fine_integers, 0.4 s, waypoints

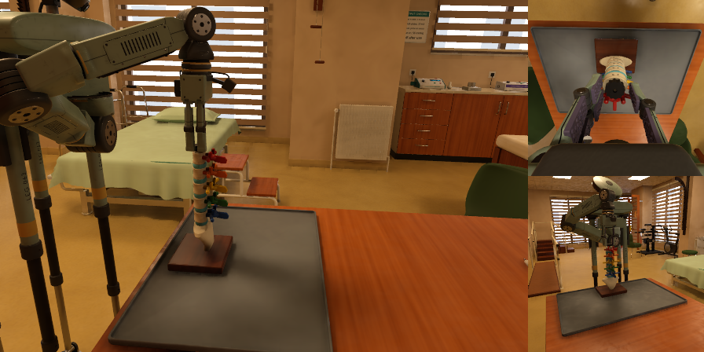R 590 -79 305, 0 0 -100, -21 98 0, 40. Base. Camera 963 -841 501, -26 91 -32, 96 28 2
59028,-7889,30458,-3315,31238,-56,3960,0,0,0

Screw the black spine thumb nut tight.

58989,-8043,30457,-15978,27122,14,3964,-2,1,0
